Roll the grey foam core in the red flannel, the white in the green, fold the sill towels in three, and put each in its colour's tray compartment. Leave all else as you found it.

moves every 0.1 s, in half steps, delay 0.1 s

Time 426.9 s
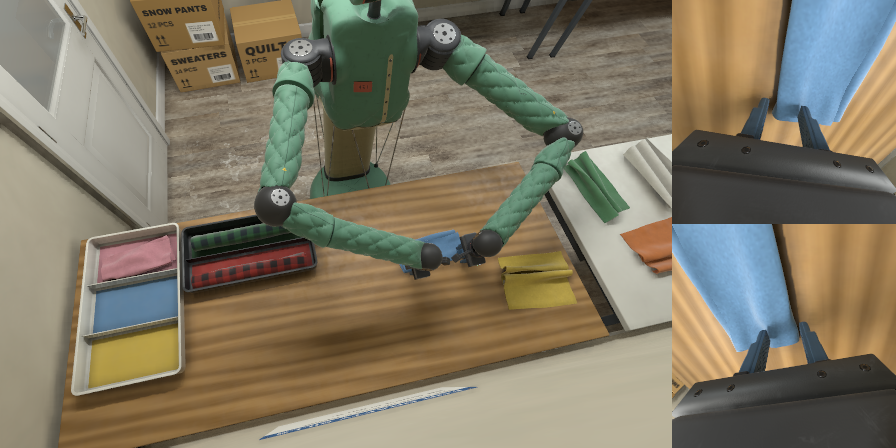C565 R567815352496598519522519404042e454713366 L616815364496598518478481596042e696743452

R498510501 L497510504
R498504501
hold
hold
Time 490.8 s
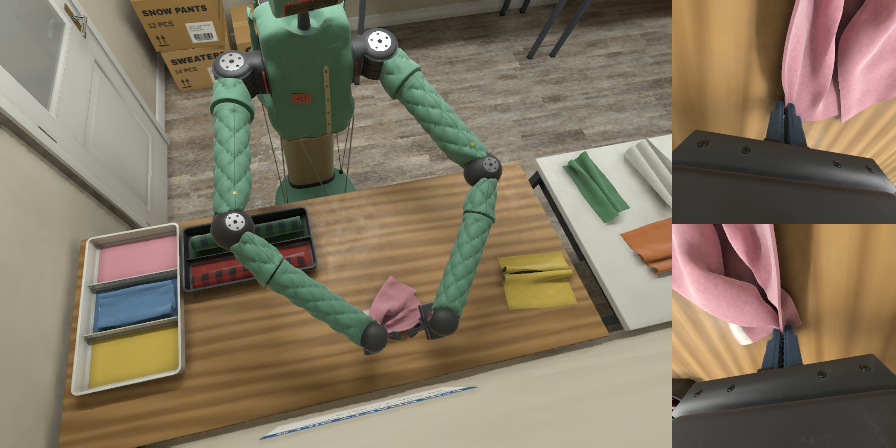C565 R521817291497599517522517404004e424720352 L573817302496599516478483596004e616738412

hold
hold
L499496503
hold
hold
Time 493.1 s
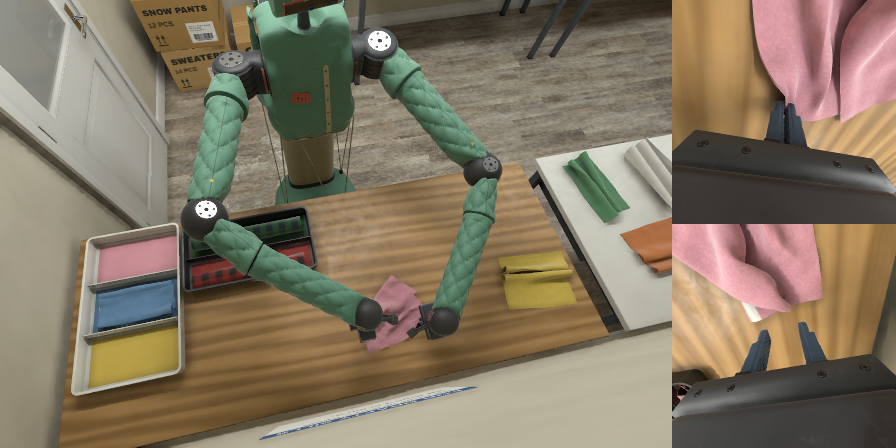C565 R518800294500600500522500403040e410703351 L573817302496599516478483596004e616738412

R513510485
R521516479504500500500
R526520475504500500500
R529524471505500502500
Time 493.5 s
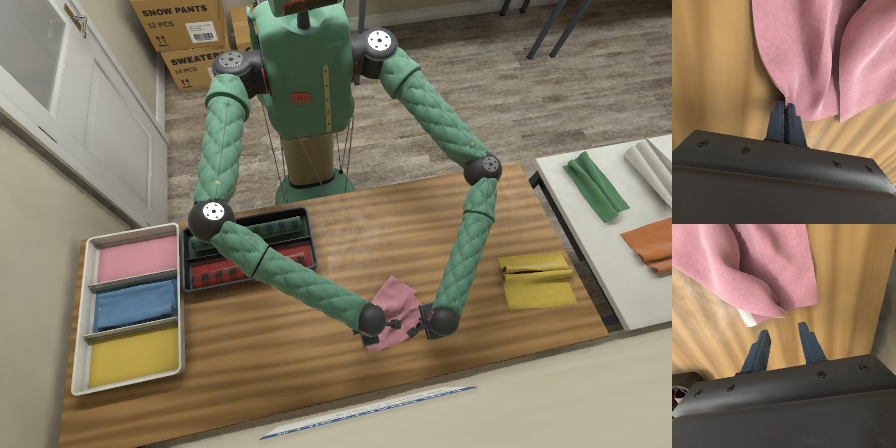C565 R521802291500600502522502403040e415706351 L573817302496599516478483596004e616738412

R525524468
R524528471504500500500
R518534478
R513540485502500499500
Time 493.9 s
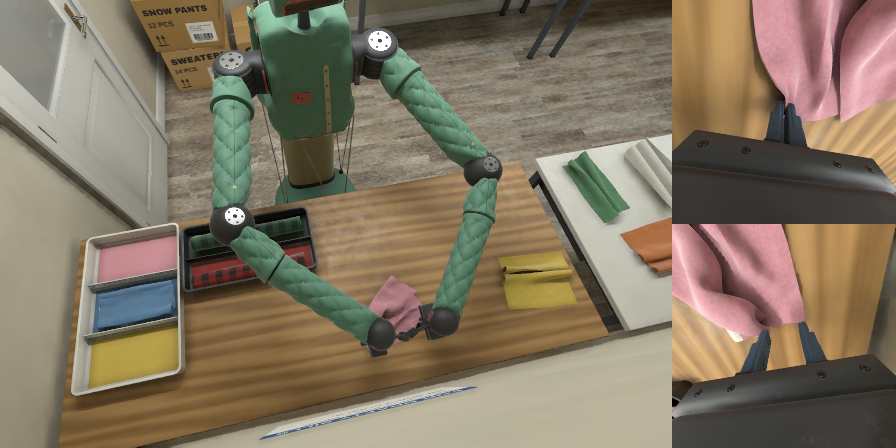C565 R527808284499600506522507403040e429716352 L573817302496599516478483596004e616738412

R506540493
R498538496
R498530501498500501500
R498518501
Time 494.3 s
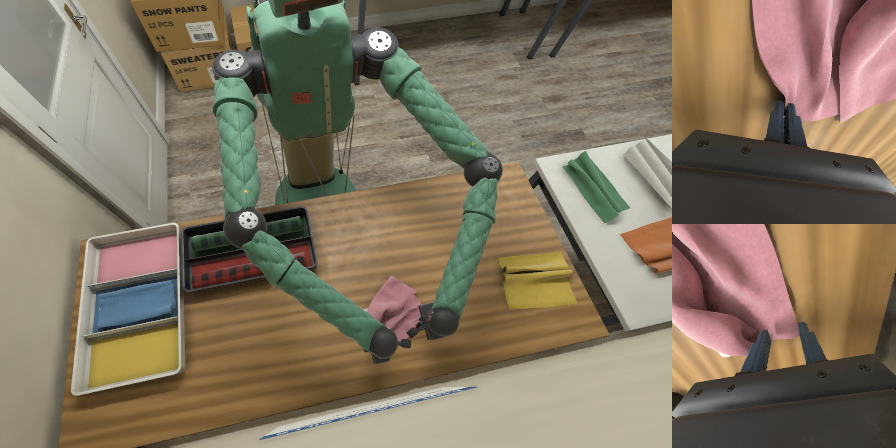C565 R529816282499600507522507403040e433720353 L573817302496599516478483596004e616738412

hold
hold
hold
R497498504
R497500504
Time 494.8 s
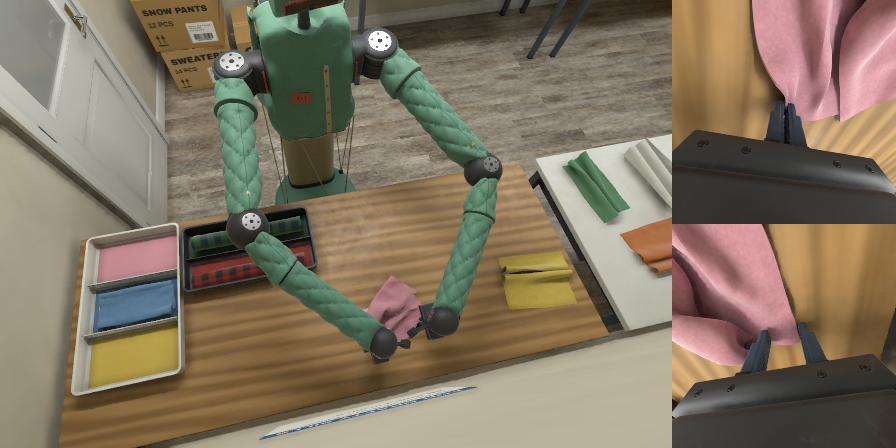C565 R529819282499600506522507403040e434722353 L573817302496599516478483596004e616738412

R496502502
R498502501
R499504503
R497502504
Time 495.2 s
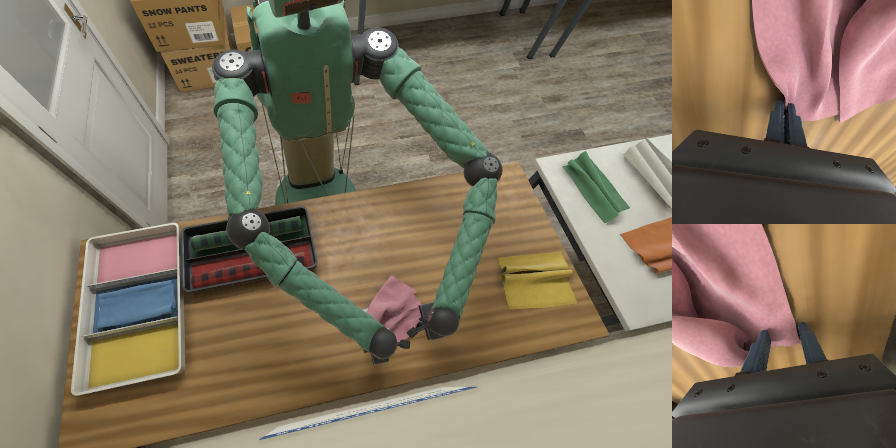C565 R529820282499600506522507403039e434723353 L573817302496599516478483596004e616738412

R497504504
hold
R497502504
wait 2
R497502504503500501490
R496502506503500501490
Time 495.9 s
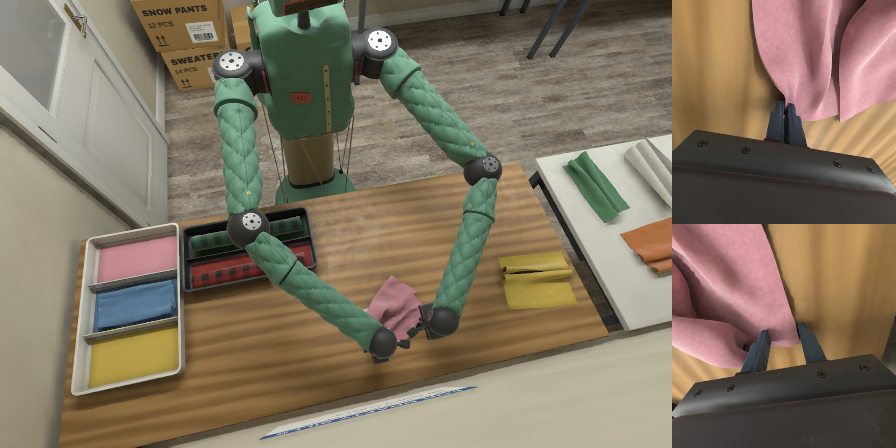C565 R529820282499600506522506403040e434723353 L573817302496599516478483596004e615738412

R495502509504500500490
R495502513507500501500
R496502515507500501492
R495502513
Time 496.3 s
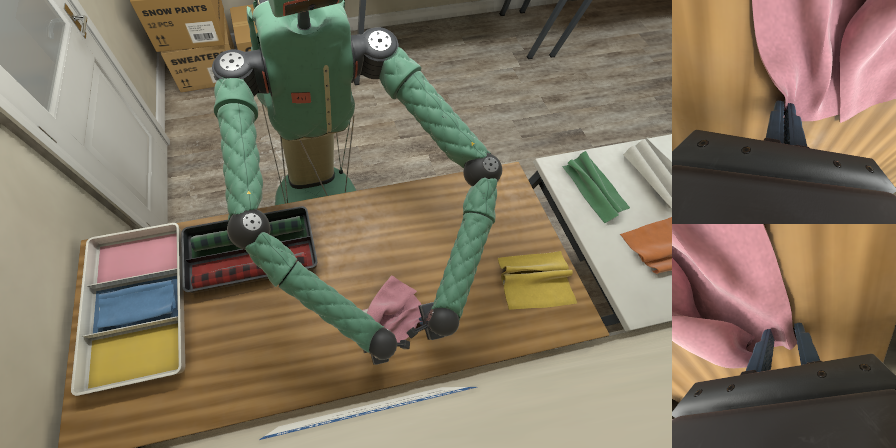C565 R529820282499600509522509403030e434723353 L573817302496599516478483596004e616738412

R496502511503500501500
hold
hold
R496502506503500501490
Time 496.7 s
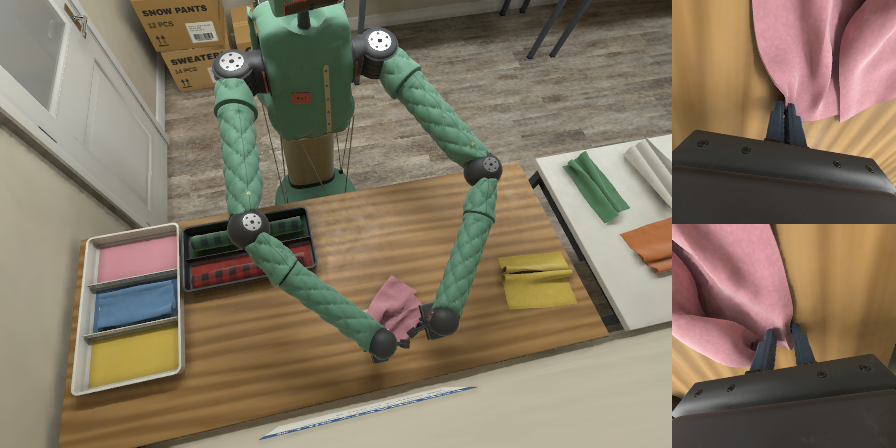C565 R528820284498599510522510403023e434723353 L573817302496599516478483596004e616738412

R497502508503500501490
R497500508504500500497
R496500511504500500500
R496500511504500500500
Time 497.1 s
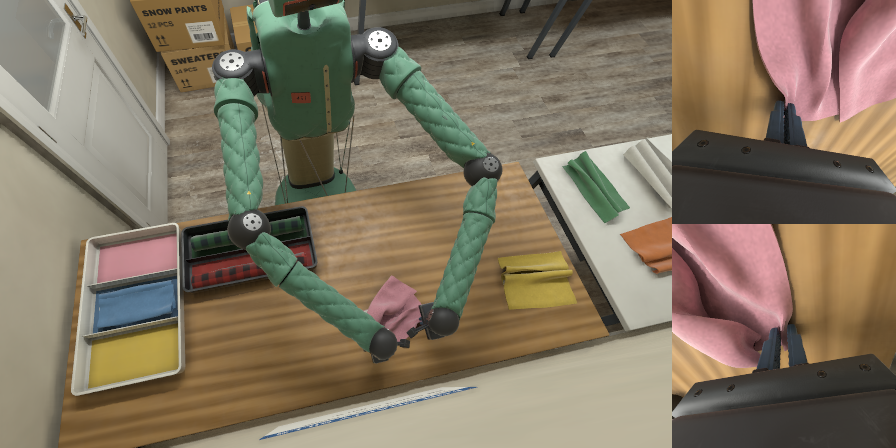C565 R528820284498599512522512403011e434724353 L573817302496599516478483596004e616738412

R496500511504500500500
R495500509
R497500508503500501500
R496500506
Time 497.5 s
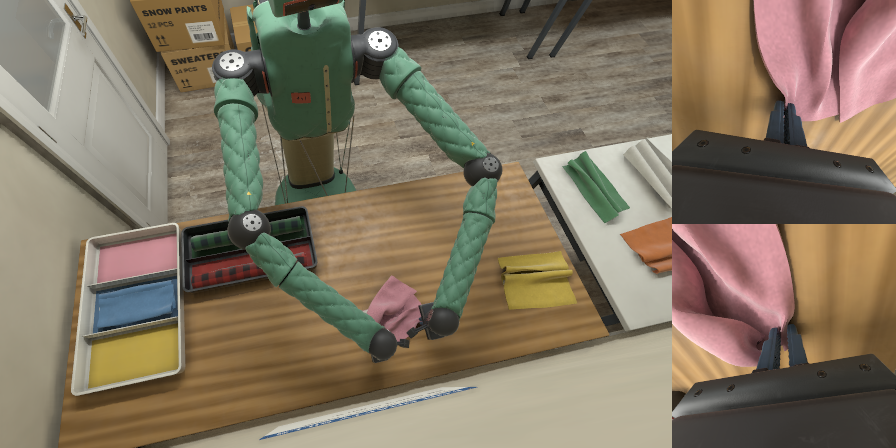C565 R528820285498599514522514403011e434724353 L573817302496599516478483596004e616738412

hold
hold
R495500504500500500494
R496500506500500500494
R494500507500500500495
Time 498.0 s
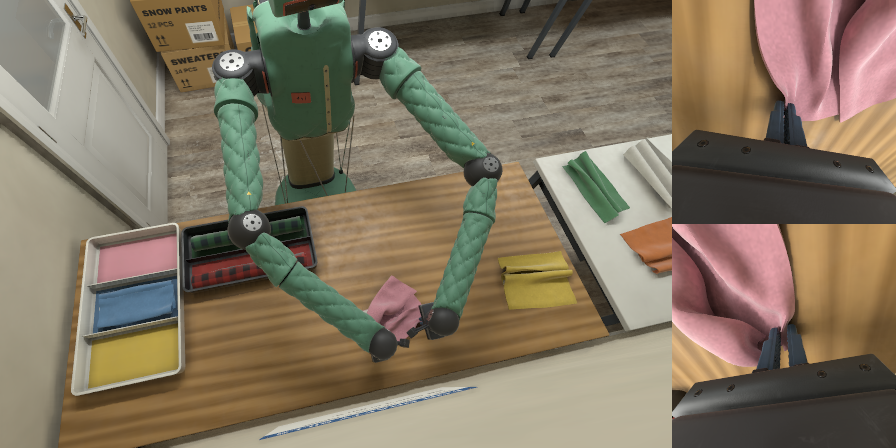C565 R528820286497599514522514403011e434724353 L573817302496599516478483596004e616738412

hold
R495498504
hold
R495498504500500500490
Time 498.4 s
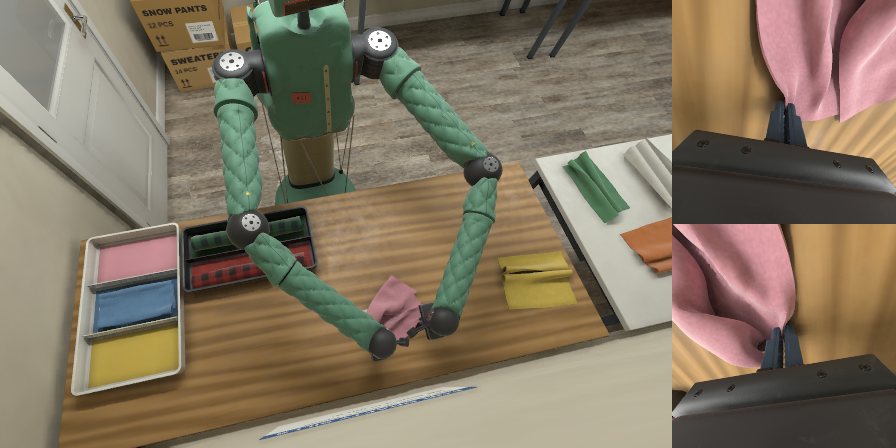C565 R528820287497599514522515404005e433724353 L573817302496599516478483596004e616738412

hold
R496498502
hold
hold
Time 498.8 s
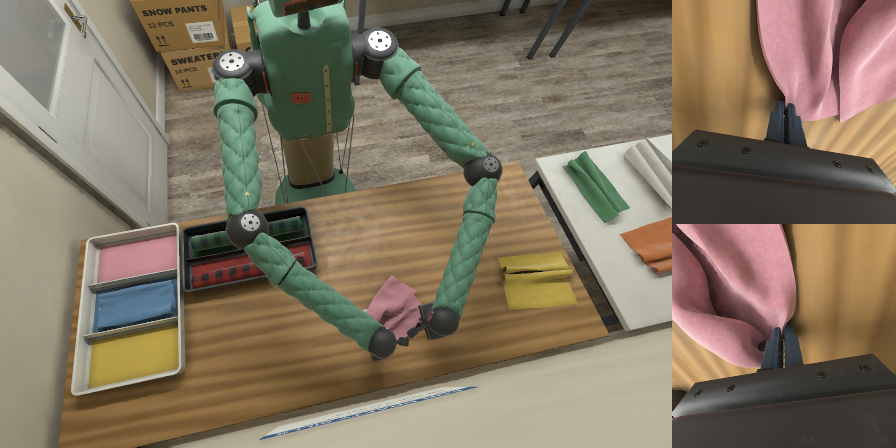C565 R528820287497599514522515404005e433724353 L573817302496599516478483596004e616738412

hold
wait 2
R495490504497502499500 L499488503
R493478508 L501478502497500499500
R488460512496500500500 L501466502495500498500
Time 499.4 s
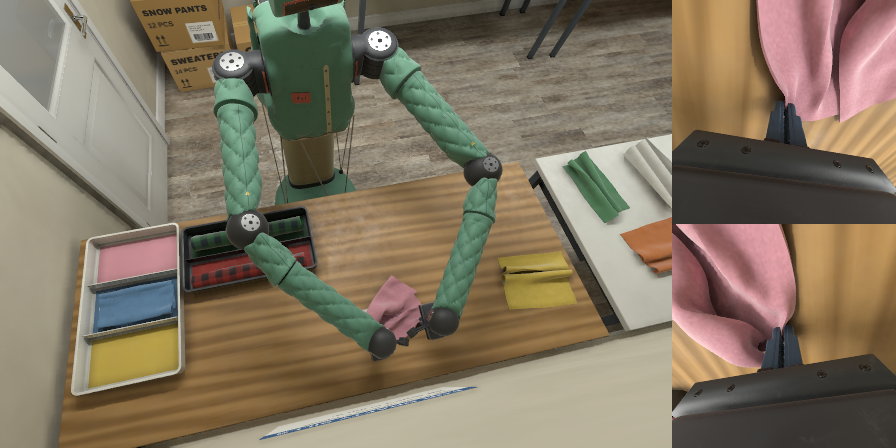C565 R527819287497599514521514403004e431722353 L574816302496599516478483596004e616737412

R489446518496500500500 L497458504493500499500
R488434521493500499500 L496448506493500499500
R489428523493500499500 L498438510490500498500e507478501
R488426521495500498500 L499434512490500498500
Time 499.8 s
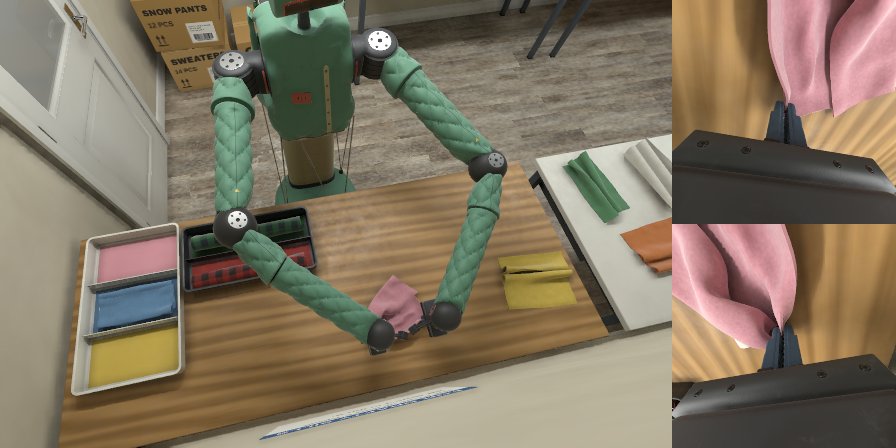C565 R526810290498599510522511403003e425716352 L574809303497599512478488597004e619735414

R490424520495500498500 L499430512493500499500
R488426517495500498500 L497432512495500498500
R491428518496500500500 L497428512495500498500
R491424518496500500500 L497426517495500498500e507472501
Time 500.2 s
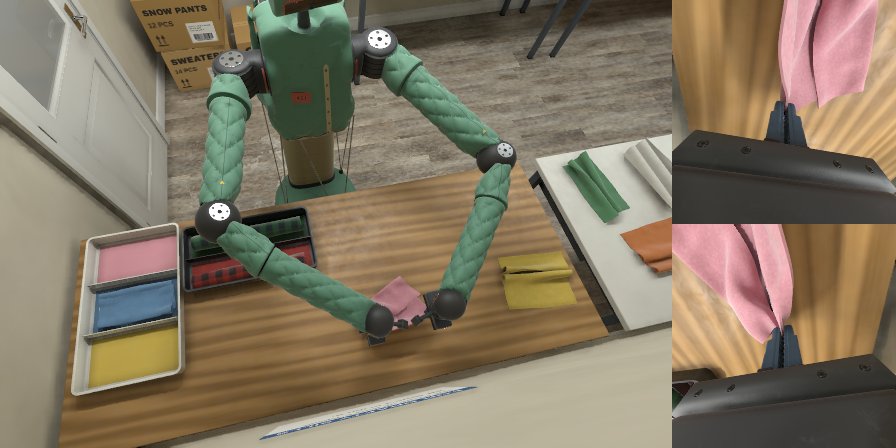C565 R524796294499600506522506403003e417705351 L574795305498600506477494597004e624729418

R492426517495500498500e495468503 L498426519496500500500
R492426517495500498500 L498422519496500500500
R494422516 L494420516496500500500
R494426516497502499500 L496426515496500497500
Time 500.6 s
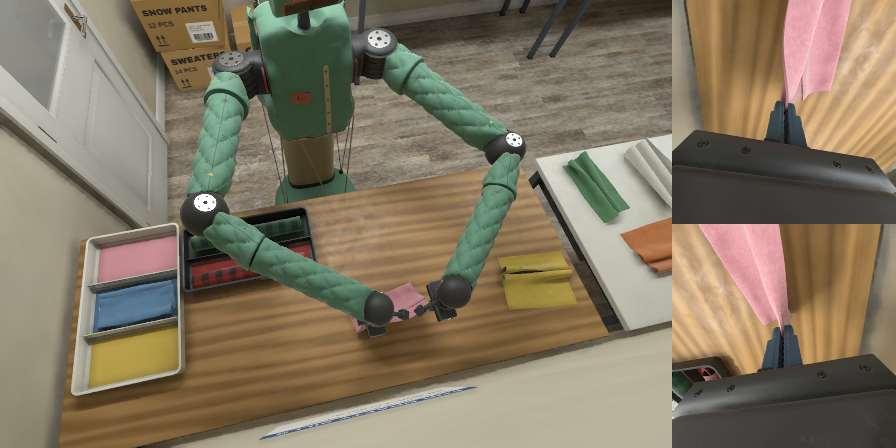C565 R522781297500600502522502402003e412695352 L574781308499600502477498597004e629721421

R495424513497500499500 L496424511497500499500
R495428509497500499500 L496424506
R496424506497500499500 L498420505498500501500
R495424504 L500422504e490472487
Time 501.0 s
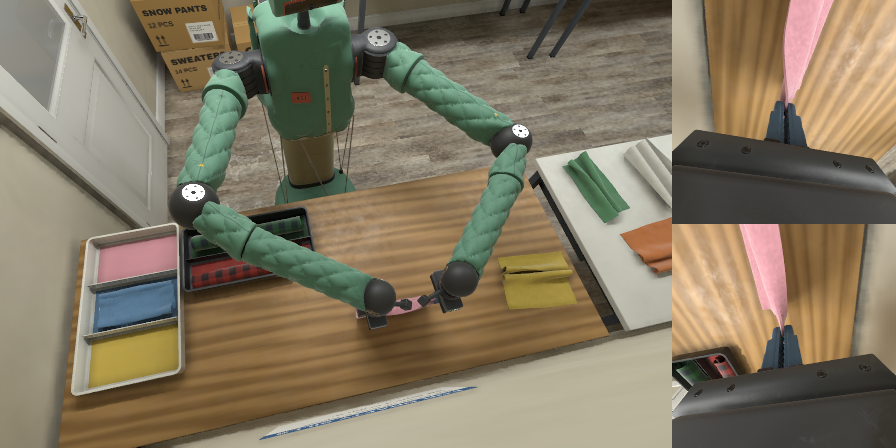C565 R522766299500600500522500402003e408687353 L573766310499600500477500597004e631715423

R497422504e516474506 L499420503e487468486
R497422504 L499422503
R498422501 L498424501
R499424498 L497424499
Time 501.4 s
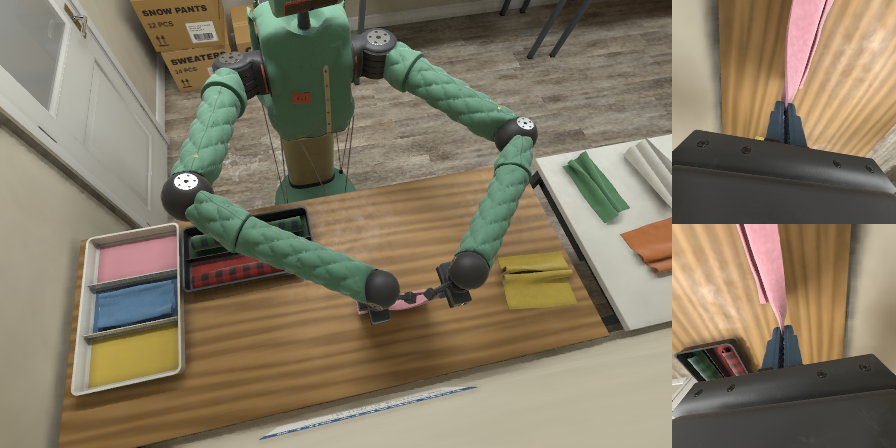C565 R522749300500600500522500402003e407678355 L574748310499600499477501597004e631707423

R501426497 L495426498
R500424496 L495424498e477470480
R497422495 L496420497499500498500e477466480
R496428495 L498428496e473472475
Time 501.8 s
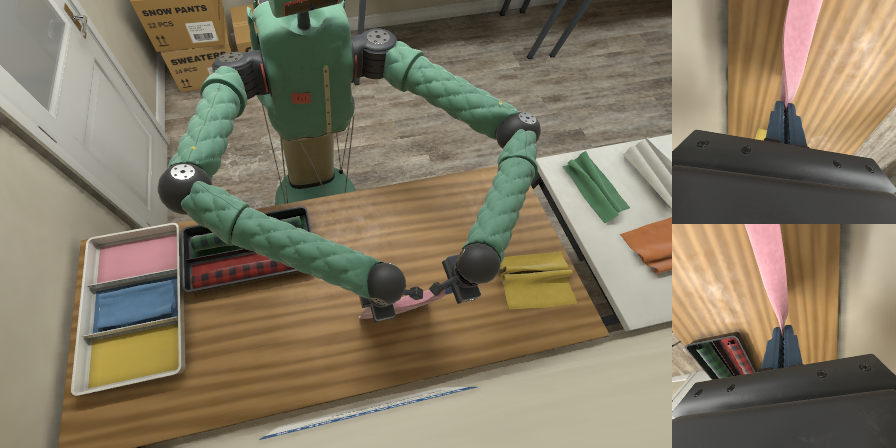C565 R522736299500600500521500402003e408673357 L574735309499600499477500597004e629702422

R497436495 L497436493e473478475
R498454496 L497456495e476488478
R499466498 L498464496
R498486501 L498486501
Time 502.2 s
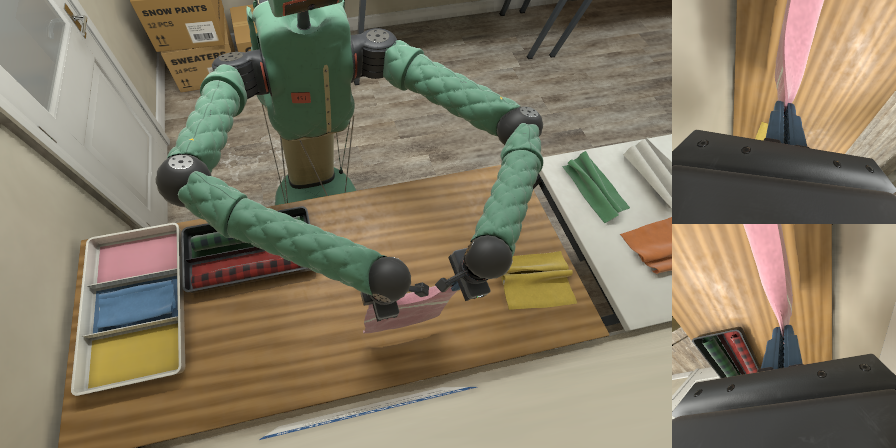C565 R522723297500600500521500402003e410667358 L574723308500600499477501597004e627695420

hold
hold
hold
hold
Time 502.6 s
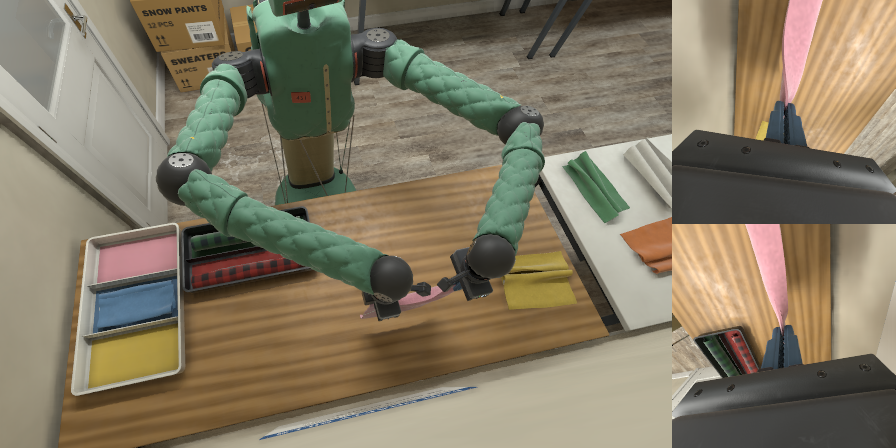C565 R523722297500600500521500402003e410667358 L574721308500600499477501597004e627694420

hold
R497496504
hold
hold
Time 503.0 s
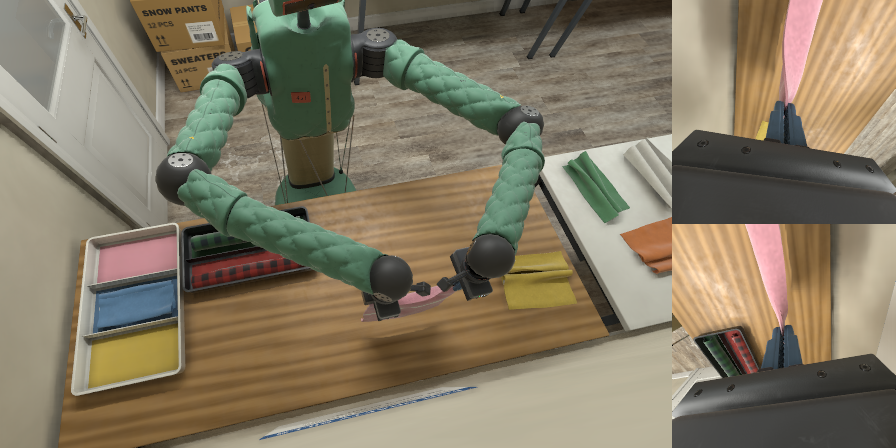C565 R522722297500600500521500402003e410667358 L574721308500600499477501597004e627694420

hold
hold
hold
hold
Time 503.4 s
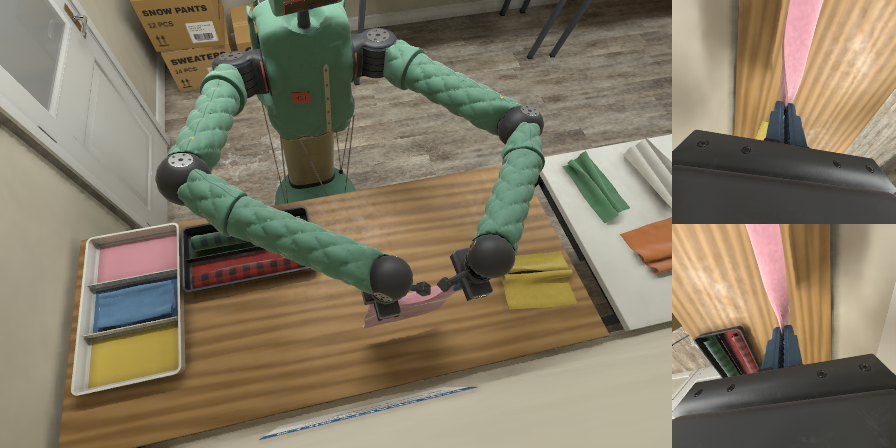C565 R522722297500600500521500402003e410667358 L574721308500600499477501597004e627694420

hold
hold
hold
hold
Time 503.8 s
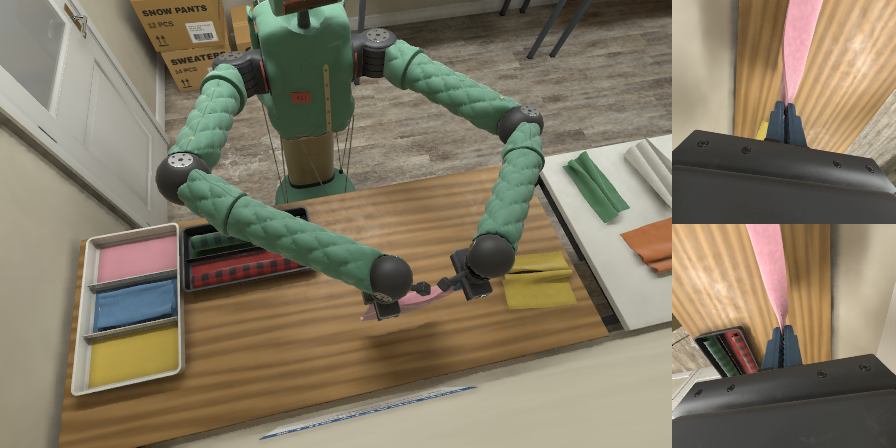C565 R522722297500600500521500402003e410667358 L574721308500600499477501597004e627694420

hold
hold
R495508504 L498506505
R495522504 L497520508
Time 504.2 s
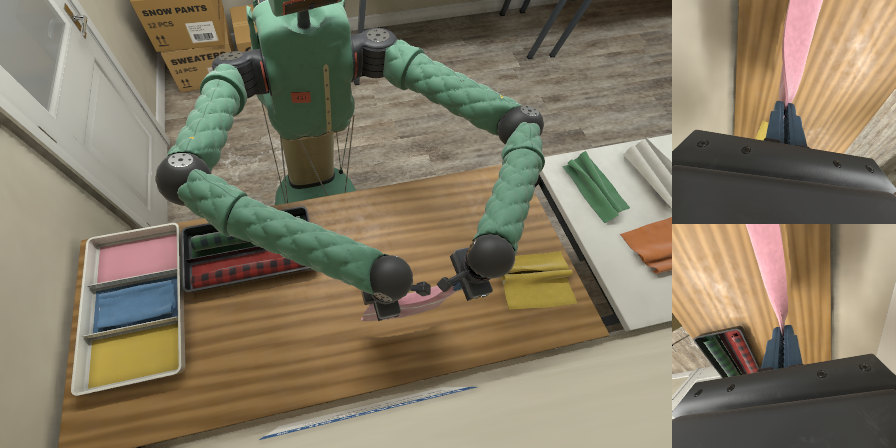C565 R522722297500600500521500402003e410667358 L574721308500600499477501597004e627695420

R494540507 L498540510
R492552511 L499552512
R488562521497500499500 L499560522
R485564534496500500500 L495564536497500499500e519536518
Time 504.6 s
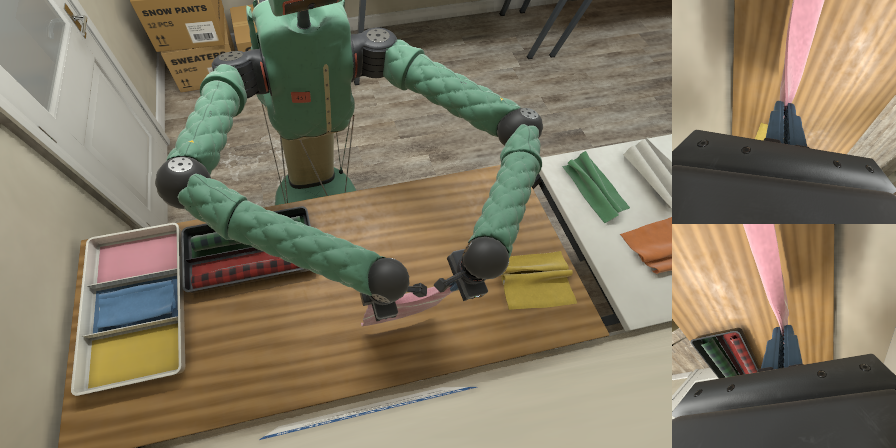C565 R522730298500600500522500402003e408670357 L574729309500600499477501597004e629699421

R483556548495500498500 L490556549493500499500
R482548557493500499500 L487546557492500497500
R482546561492500497500e479516499 L485542562493500499500
R483546563493500499500 L484542565493500499500
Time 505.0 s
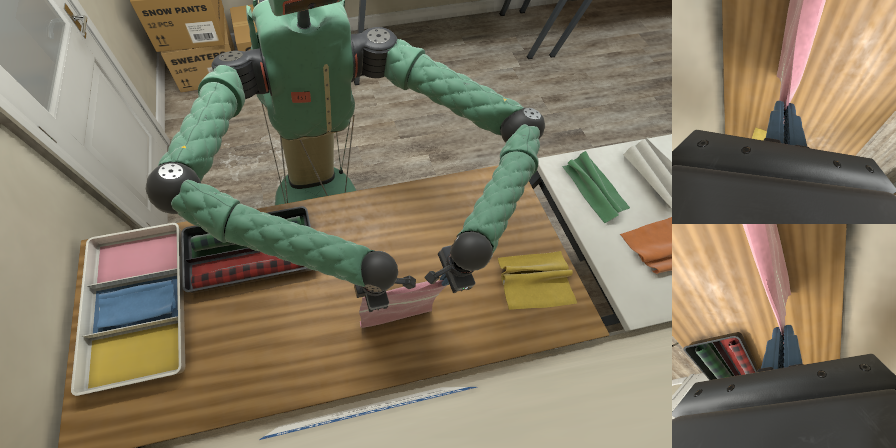C565 R519742306501600496522496402003e401673357 L573741318501600496477504597004e636705428

R484544560493500499500 L486544564493500499500
R484544560493500499500 L485542562493500499500e524522533
R485544562493500499500 L483546563495500498500
R485542562495500498500 L482546561495500498500
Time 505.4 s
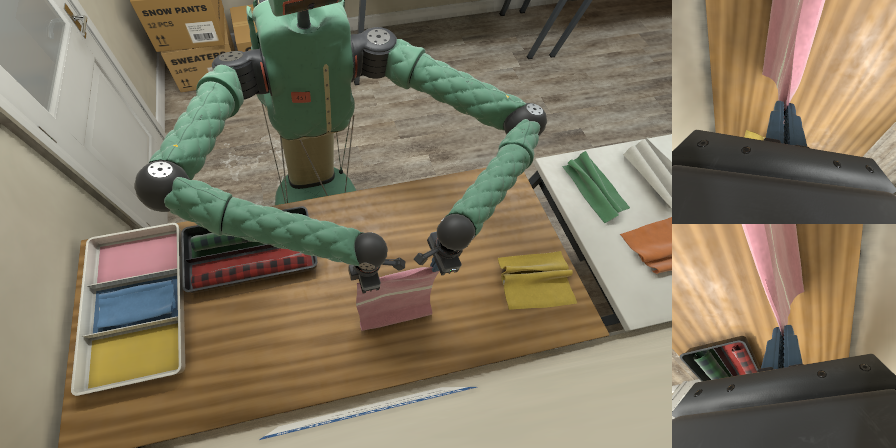C565 R516754321502599490522490403003e393674358 L569752332502599490477511597004e644711440

R487544561495500498500 L484546560495500498500
R485548562495500498500e497518495 L487546561495500498500
R486548560495500498500e500516496 L488544559495500498500
R484550560495500498500 L486546560495500498500
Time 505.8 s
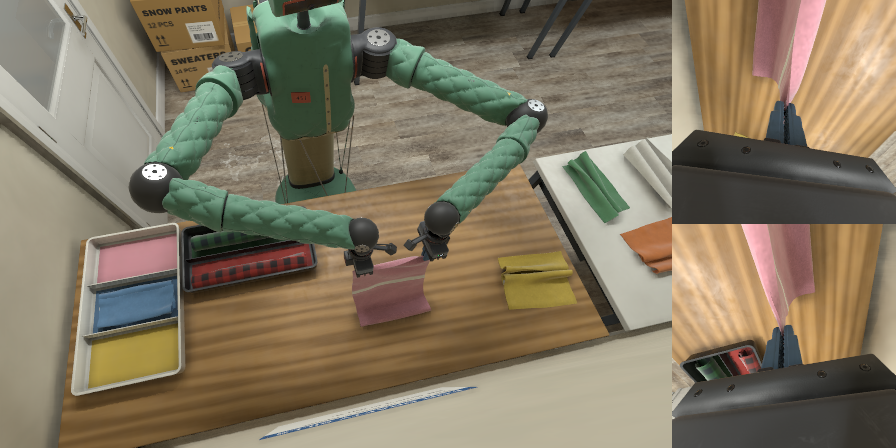C565 R514763333503599486521485403003e390676358 L567762345503599486477515596004e649715448

R482552561496500500500 L484548560495500498500
R482550561493500499500 L485550562496500500500
R484552560 L485550562496500500500
R483552559496500500500 L485550562495500498500e514522529
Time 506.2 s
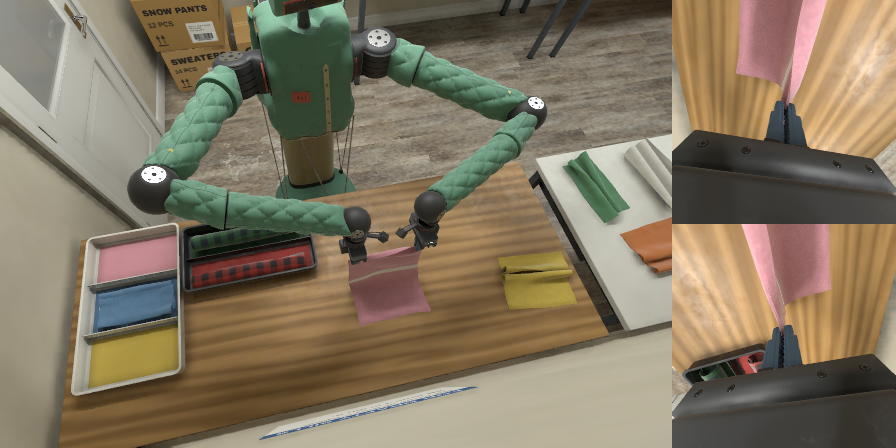C565 R511775345504598482521481404003e389679357 L564773357504598482477518596004e653720455

R483550559496502500500 L481548559495500498500e508520523
R484550560495500498500 L482550561495500498500e509522524
R484548560495500498500 L482550561496502500500
R484550560495500498500e516530492 L485552562495500498500
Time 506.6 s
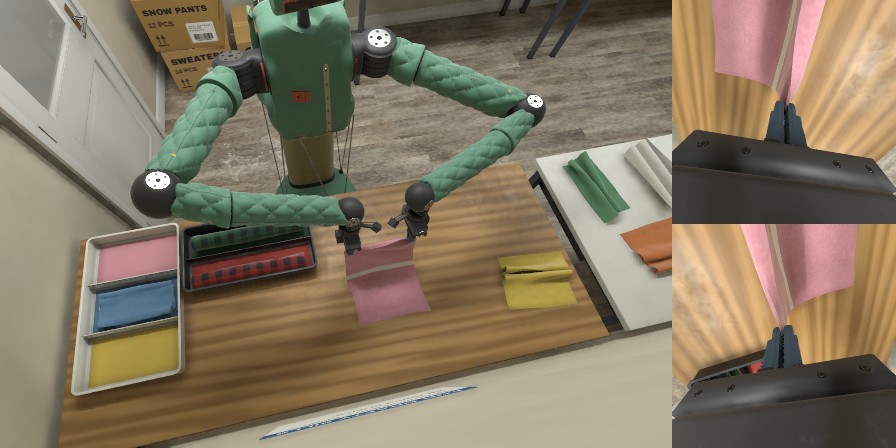C565 R509784356505598479521478405003e389682356 L561782367504598478477522595004e654723460

R485550558495500498500e521528493 L486548560495500498500
R484554560496500500500 L487550561495500498500
R485550558496500500500 L488548559496500500500
R484546560493500499500 L486548560496500500500
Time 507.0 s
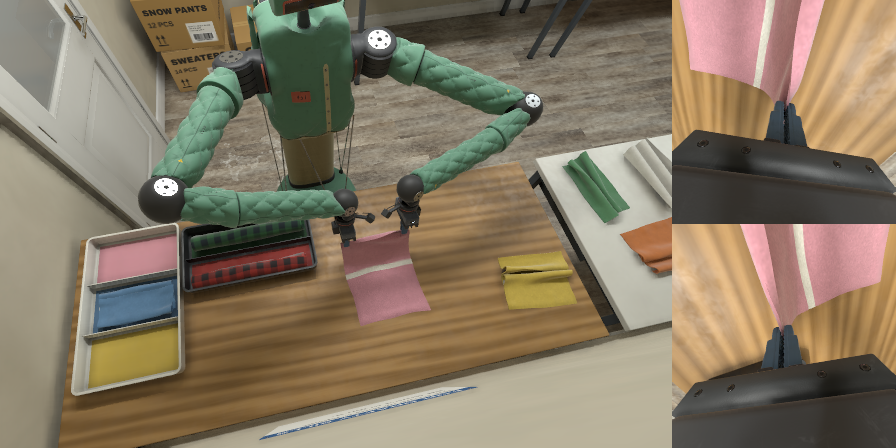C565 R506795368506597476521475405003e392687355 L559793380505597475478526594004e657728467

R484546560 L483546559495500498500
R484546560495500498500e524540491 L485544558495500498500
R485544558496500500500e527538492 L486544555
R488534550496500500500e525534493 L487538548497500499500e502518514
